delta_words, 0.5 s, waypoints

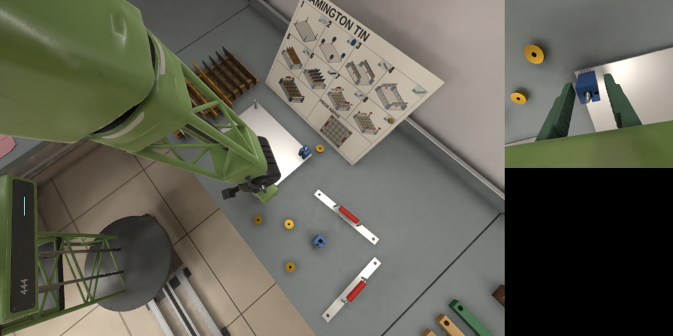R -29 672 147, 0 100 0, -65 0 76, 46. Base. Camera 1556, -7 95 31, 100 7 0

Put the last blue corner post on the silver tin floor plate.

R right 15 up 53 near 13 tipaway 0 B500500500
